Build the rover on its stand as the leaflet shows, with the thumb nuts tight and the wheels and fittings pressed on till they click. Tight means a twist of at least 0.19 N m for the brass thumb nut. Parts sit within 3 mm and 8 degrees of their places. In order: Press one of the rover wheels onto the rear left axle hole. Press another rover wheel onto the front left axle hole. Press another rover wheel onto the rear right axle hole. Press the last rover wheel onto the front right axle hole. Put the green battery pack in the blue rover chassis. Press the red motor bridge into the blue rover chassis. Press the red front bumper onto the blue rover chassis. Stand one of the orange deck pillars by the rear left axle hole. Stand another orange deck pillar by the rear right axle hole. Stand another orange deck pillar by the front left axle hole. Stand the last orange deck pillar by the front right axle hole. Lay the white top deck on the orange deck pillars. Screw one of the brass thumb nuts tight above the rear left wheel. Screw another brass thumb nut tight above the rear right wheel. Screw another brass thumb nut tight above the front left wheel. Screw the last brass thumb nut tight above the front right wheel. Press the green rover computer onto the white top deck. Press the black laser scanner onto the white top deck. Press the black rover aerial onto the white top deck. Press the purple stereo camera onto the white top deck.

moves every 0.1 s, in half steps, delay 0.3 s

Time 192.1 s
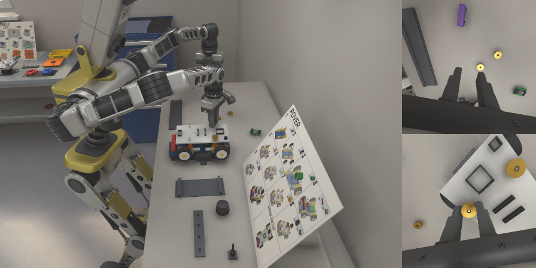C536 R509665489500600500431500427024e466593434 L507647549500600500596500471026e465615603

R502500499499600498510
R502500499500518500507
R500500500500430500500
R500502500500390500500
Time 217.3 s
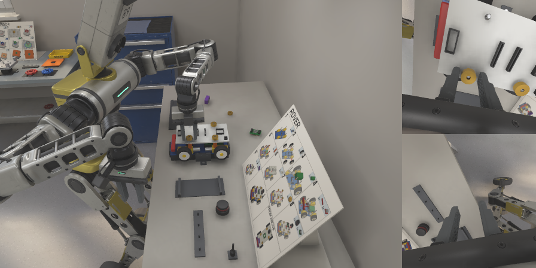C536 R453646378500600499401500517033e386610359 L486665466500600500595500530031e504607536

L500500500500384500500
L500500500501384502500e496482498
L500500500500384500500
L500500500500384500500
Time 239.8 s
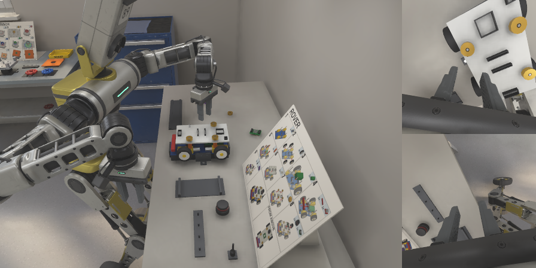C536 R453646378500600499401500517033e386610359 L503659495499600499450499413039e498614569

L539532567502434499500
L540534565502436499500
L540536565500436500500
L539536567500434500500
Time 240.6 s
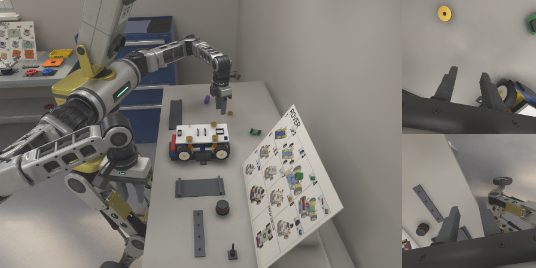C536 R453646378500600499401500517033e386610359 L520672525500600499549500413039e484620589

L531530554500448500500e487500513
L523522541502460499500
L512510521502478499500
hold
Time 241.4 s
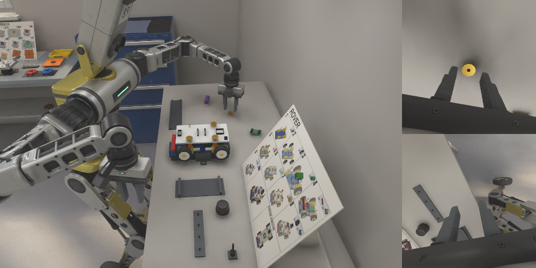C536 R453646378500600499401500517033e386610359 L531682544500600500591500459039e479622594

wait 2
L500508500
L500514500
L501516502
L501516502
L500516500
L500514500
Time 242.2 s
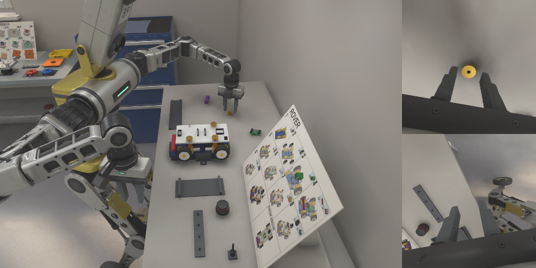C536 R453646378500600499401500517033e386610359 L531685544500600500591500459039e479623594

L500508500
hold
hold
L500500500500500500461
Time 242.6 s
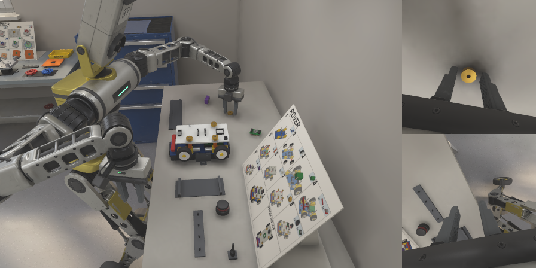C536 R453646378500600499401500517033e386610359 L531688544500600500591500459039e479623594

hold
hold
hold
hold
hold
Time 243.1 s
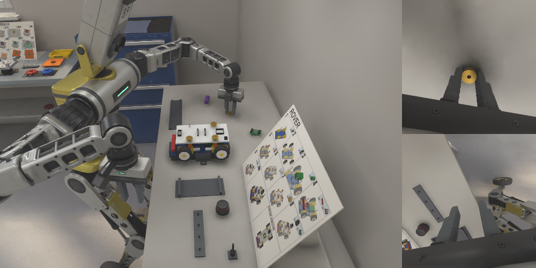C536 R453646378500600499401500517033e386610359 L531688544500600500591500459023e479623594

L495472494500492500500
L490446488500482500500
L479448474500462500500
L466464458500442500500
L461474452500434500500
L461478452500432500500
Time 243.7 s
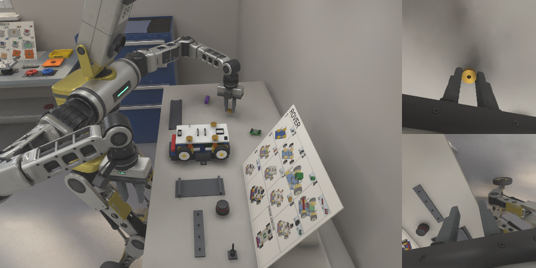C536 R453646378500600499401500517033e386610359 L529680542500600500595500469024e479622594

Re500500500 L462480453500430500500e513488487
L462480453498430501500
L459478453498432501500
L459478453501432502500
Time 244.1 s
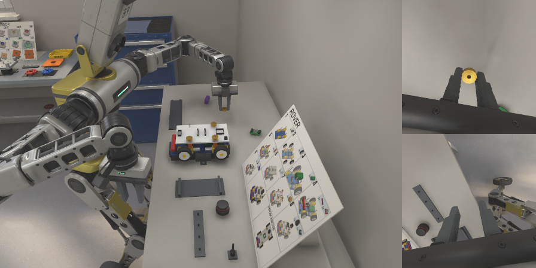C536 R453646378500600499401500517033e386610359 L521675531501600500598499519024e482620591

L461478452500430500500
L461480452498430501500
L462478453498432501500e523484468
L462478453500432500500
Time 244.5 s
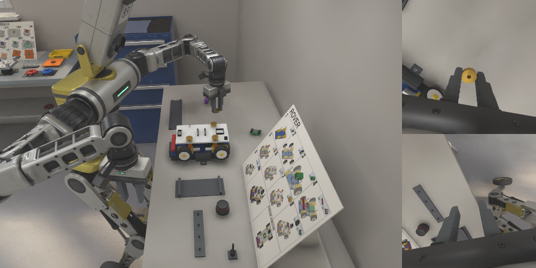C536 R453646378500600499401500517033e386610359 L512670521501600501575499566024e486619587

L461478452500430500500
L461480452498430501500
L462480453498432501500
L462478453500432500500
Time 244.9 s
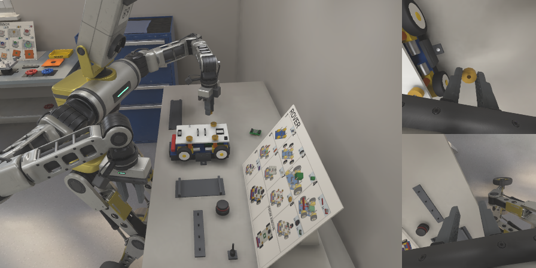C536 R453646378500600499401500517033e386610359 L503665510501600501532499595024e492615580

L459478453500430500500e521470452
L461480452500430500500
L462482453498432501500
L465486457497436500500
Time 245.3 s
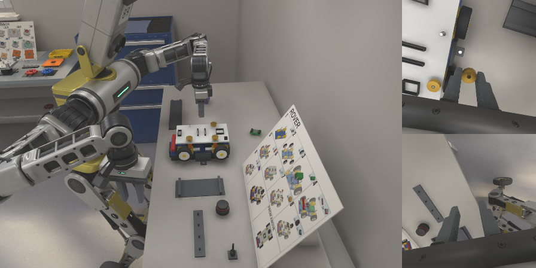C536 R453646378500600499401500517033e386610359 L495660499500600501479499598024e497611570

L472504466499450498500
L482522478500468500500
L492520491498484501500
hold
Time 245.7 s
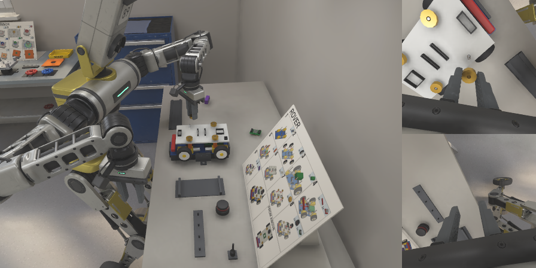C536 R453646378500600499401500517033e386610359 L487657489501600500435500576024e500606559

L500500500500500500500
hold
hold
hold
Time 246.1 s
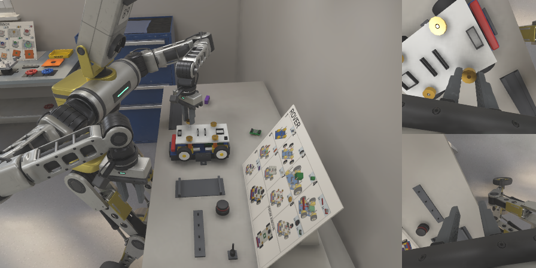C536 R453646378500600499401500517033e386610359 L485660487500600500427500569024e501607558

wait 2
L500504503
L501510504
L501512504
L501512502
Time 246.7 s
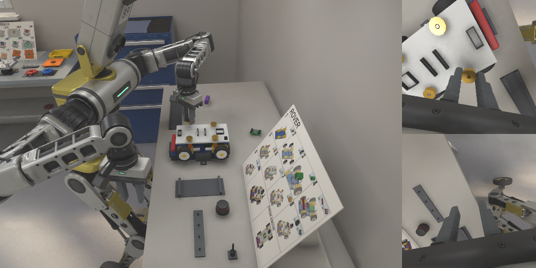C536 R453646378500600499401500517033e386610359 L485660488500600500428500569024e501608558

L500512500
L500514500
hold
L500502500
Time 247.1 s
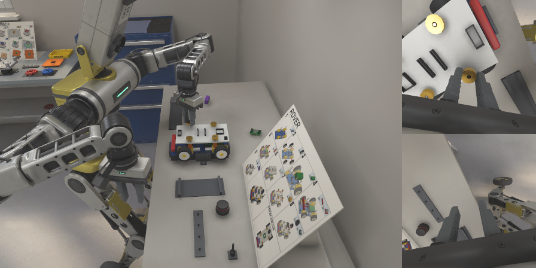C536 R453646378500600499401500517033e386610359 L485663488500600500428500569024e501609559

hold
hold
L501502502500548500500
L501502502500596500500
L501502502500610500500e500504500
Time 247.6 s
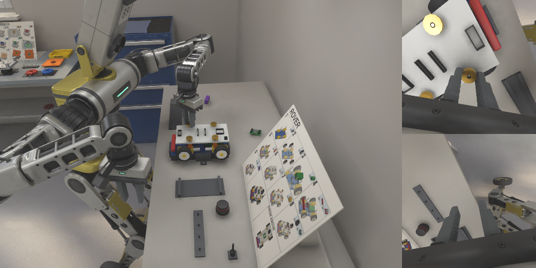C536 R453646378500600499401500517033e386610359 L485664488500600500428500569023e501610558

L501502502500612500500
L501502502502612499500
L501502502502612499500
L501502502500612500500
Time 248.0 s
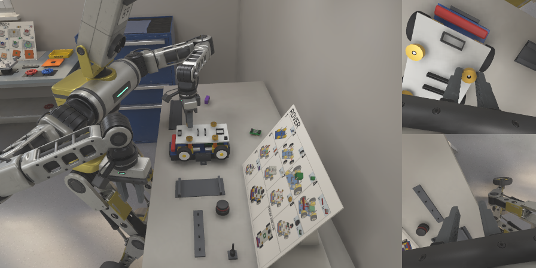C536 R453646377500600499401500517033e386610359 L485664488500600500498500600023e501611559

L501502502500612500500
L501502502502612499500e502506499
L501502502502612499500
L501502502502612499500
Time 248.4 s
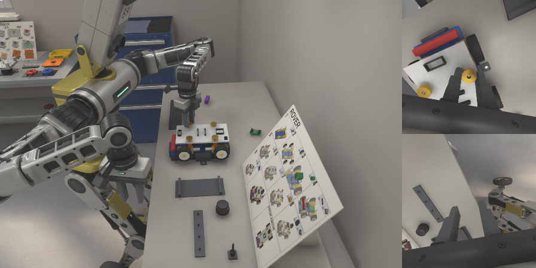C536 R453646378500600499401500517033e386610359 L485664488500600499574500567023e502614558

L501502502502612499500
L501502502502612499500e501504502
L501502502500612500500
L501502502500612500500
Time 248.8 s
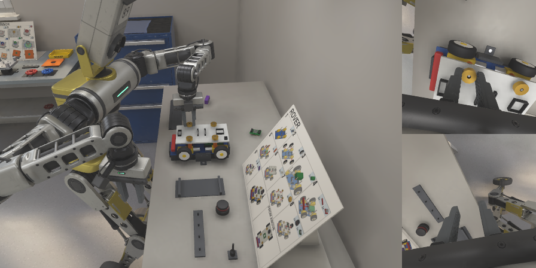C536 R453646378500600499401500517033e386610359 L485664488500600500599500488023e502616558

L501502502502612499500
L501502502502612499500e501502502
L501502502500610500500
L501502502500610500500
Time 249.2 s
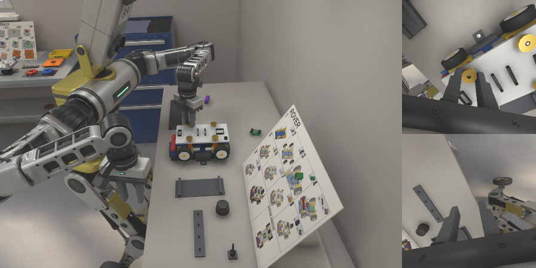C536 R453646378500600499401500517033e386610359 L485664488500600500555500417023e502618557

L501502502500612500500
L501502502500612500500
L501502502500612500500e500506500
L501502502500612500500
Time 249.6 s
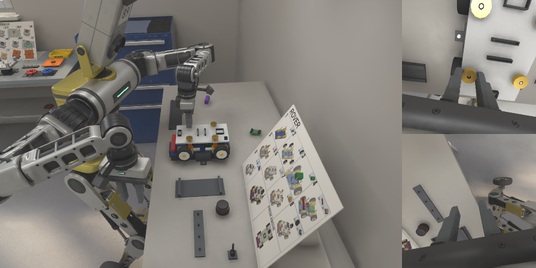C536 R453646378500600499401500517033e386610359 L485664488500600500484500401023e502619557

L501502502500612500500
L501502502500612500500
L501504502500596500510e500500500
L501504502500514500508
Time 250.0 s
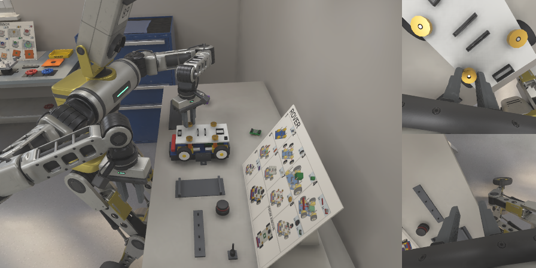C536 R453646377500600499401500517033e386610359 L485664488500600500410500457023e502621557

L501502502500428500500
L500500500500390500500
L499500498500384500500
L500500500500384500500
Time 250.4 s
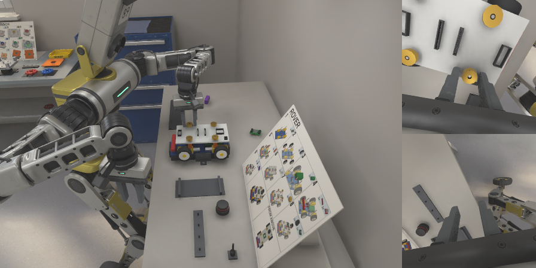C536 R453646378500600499401500517033e386610359 L485665488500600500405500469031e502621557

L500500500500384500500e500490503
L500500500500382500500
L500498500500382500500
L500500500500384500500e499490498
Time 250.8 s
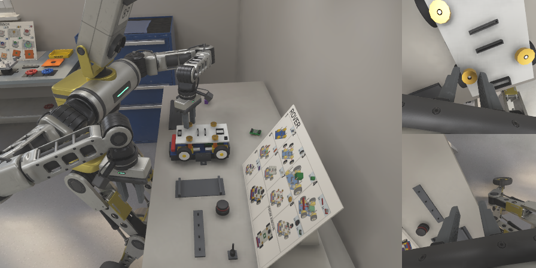C536 R453646378500600499401500517033e386609359 L485665488500600500464500407031e502620558

L500500500500384500500
L500500500500384500500
L500500500500384500500
L500500500500384500500e499488498
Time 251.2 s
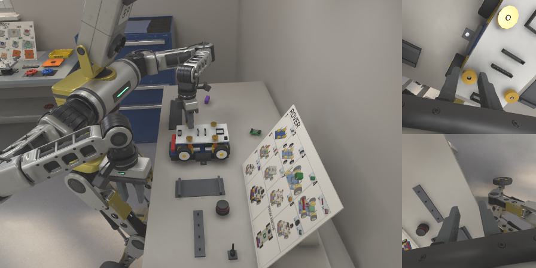C536 R453646378500600499401500517033e386610359 L485665488500600500551500414031e502618558

L500500500500384500500
L500500500500384500500
L500500500500384500500
L500500500500384500500e498486501
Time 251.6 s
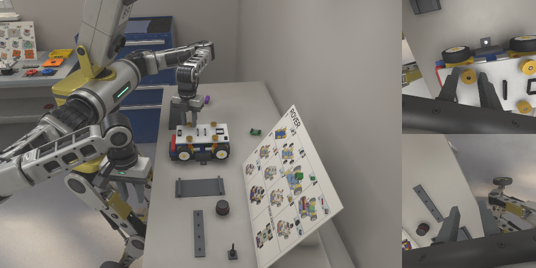C536 R453646378500600499401500517033e386610359 L485665488500600500599500486031e502616558

L500500500500384500500
L500500500500382500500
L500500500500382500500
L500500500499384498500
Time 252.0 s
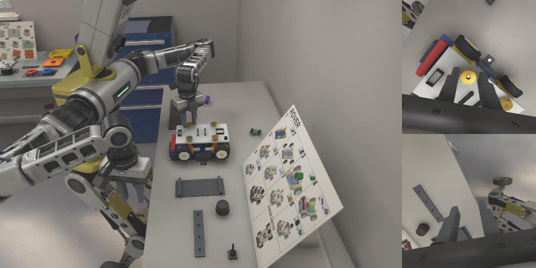C536 R453646378500600499401500517033e386610359 L485665488500600500573500568031e502614558

L500500500499384498500e498488504
L500500500500384500500
L500500500498384501500
L500500500498384501500e497486503
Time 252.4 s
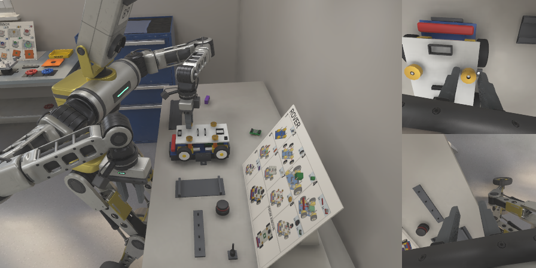C536 R453646378500600499401500517033e386610359 L485665488501600500492500600031e501612558

L500500500500400500468
L499500498500484500500
L499500498500572500500
L499500498500610500500
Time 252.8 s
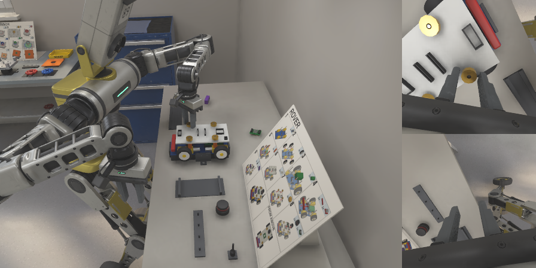C536 R453646378500600499401500517033e386609359 L485665488500600500420500560024e501609558

L500500500500618500500
L498500501500618500500
L498500501500616500500e500506500
L498500501500616500500
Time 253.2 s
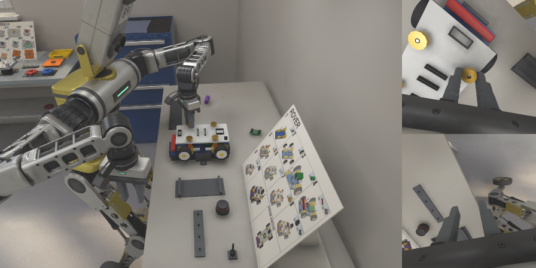C536 R453646378500600499401500517033e386610359 L485665488500600500477500597024e501612558

L498500501500616500500
L498500501501616502500
L500500503501616502500e500502500
L500500503500618500500
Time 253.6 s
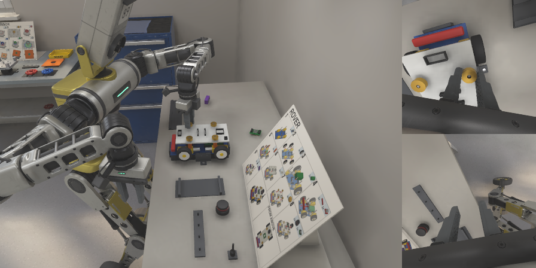C536 R453646377500600499401500517033e386610359 L485665488500600500562500579024e502614558

L500500503502618499500
L501500504502616499500
L501500504500616500500
L501500504502616499500
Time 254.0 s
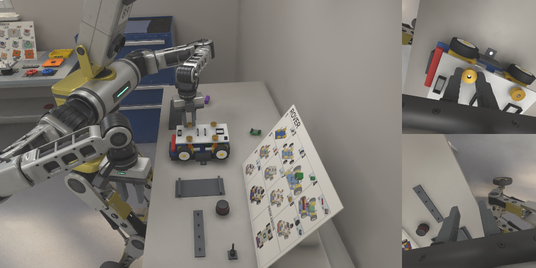C536 R453646377500600499401500517033e386610359 L485665488500600500600500500024e502616558

L503500503502616499500e500502497
L503500503502616499500
L503500503502616499500
L504500502502616499500
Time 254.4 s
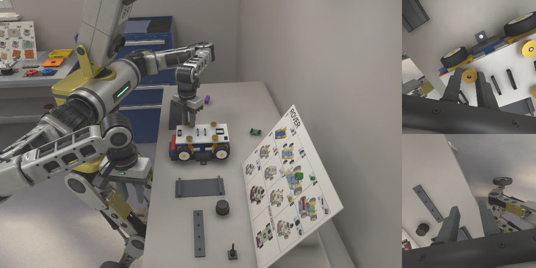C536 R453646378500600499401500517033e386610359 L485665488500600500563500422024e502618558

L504500502500616500500e500506500
L504500502500616500500
L503500500499616498500
L503500500499616498500
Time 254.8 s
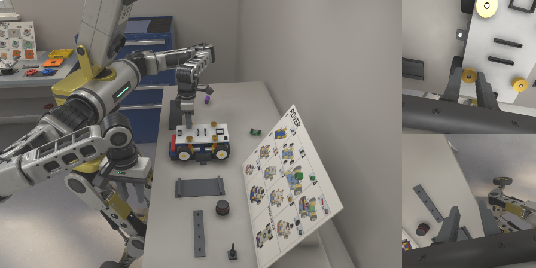C536 R453646378500600499401500517033e386610359 L485665488499600500479500402024e502619557

L503500500500616500500e502502499
L503500500500616500500
L502500499499608498500
L502500499500566500500
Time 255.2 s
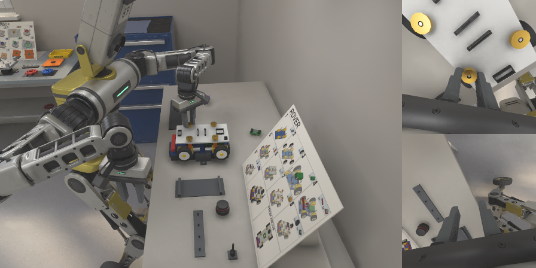C536 R453646378500600499401500517033e386610359 L485665488500600500411500455024e502621557

L502500499500522500500
hold
hold
L502500499499450498510
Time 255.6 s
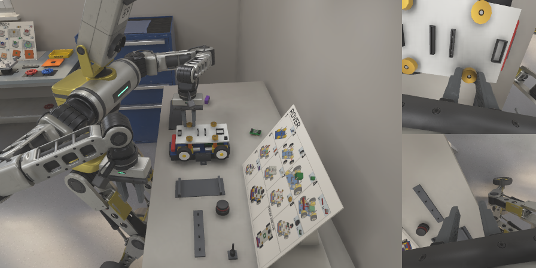C536 R453646378500600499401500517033e386610359 L485665488500600501400500505024e502622557

L502500499499400498507e501492504
L500500500500384500500
L498500501500384500500
L500500500500384500500e500490503
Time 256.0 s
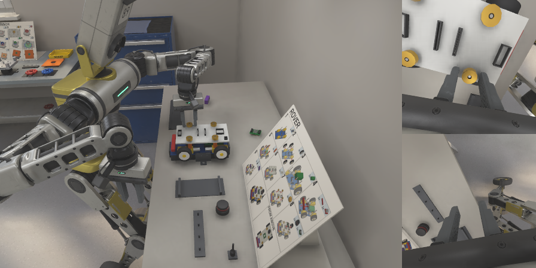C536 R453646378500600499401500517033e386610359 L485665488501600500405501469031e502621557

L500500500500384500500
L500500500500384500500
L500502500500384500500
L500500500500384500500e500492503
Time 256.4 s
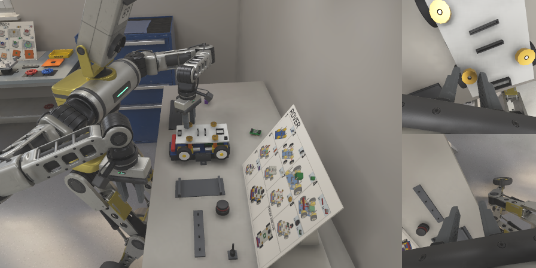C536 R453646378500600499401500517033e386610359 L485665488500600500465500406031e502619557

L500500500500384500500
L500500500500384500500
L500500500500384500500e499488506
L500500500500384500500
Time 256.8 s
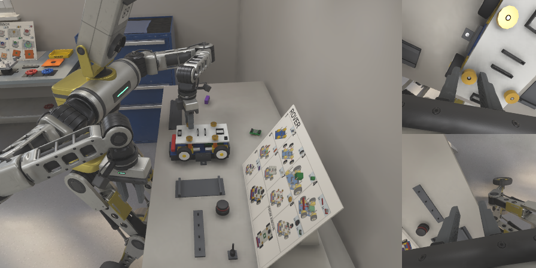C536 R453646378500600499401500517033e386610359 L485665488500600500551500414031e502618558

L500500500500384500500
L500500500500384500500
L500500500500382500500
L500500500500382500500e498486501
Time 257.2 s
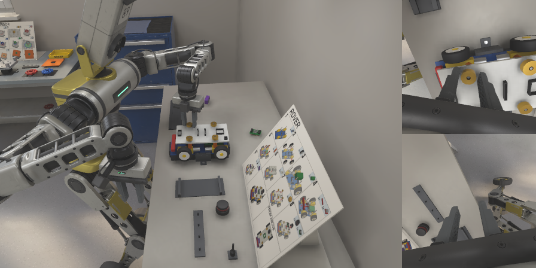C536 R453646378500600499401500517033e386610359 L485665488500600500599500486031e502616558

L500500500500384500500
L500498500500384500500
L498500501500384500500
L500500500500384500500
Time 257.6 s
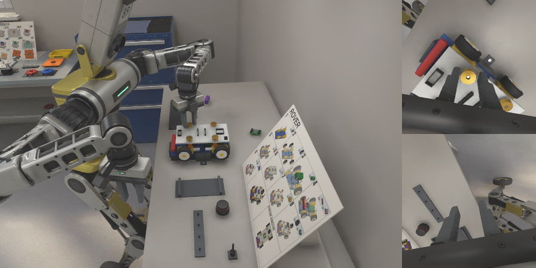C536 R453646378500600499401500517033e386609359 L485665488500600500573500569031e502614558

L500500500500384500500e498486504
L500500500500384500500
L500500500500384500500
L500500500499384498500
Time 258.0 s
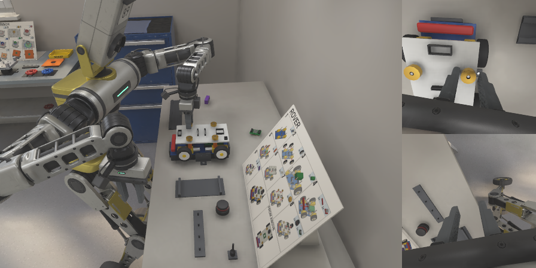C536 R453646378500600499401500517033e386610359 L485665488500600500492500600031e501612558

L500500500499400498469
L499500498500482500500
L500500500501570502500e500500497
L500500500500610500500
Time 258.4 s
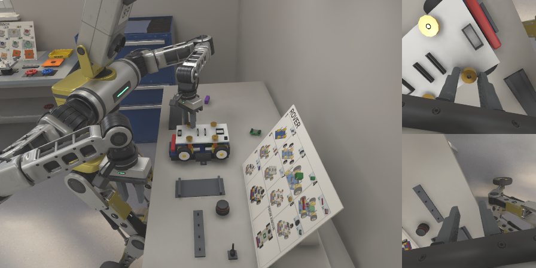C536 R453646378500600499401500517033e386610359 L485665488501600500420501560024e501611558

L500500500500618500500
L500500500501618502500
L498500501501616502500
L498500501500616500500e500504500
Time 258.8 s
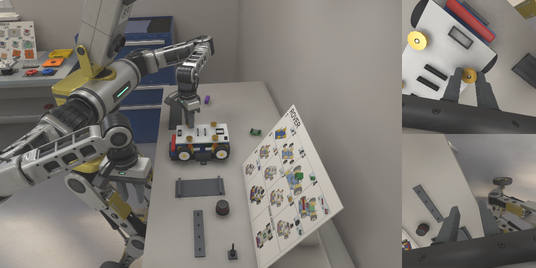C536 R453646377500600499401500517033e386610359 L485665488501600500477500597024e501612558

L498500501500616500500
L498500501500616500500
L500500503502618499500
L500500503502618499500
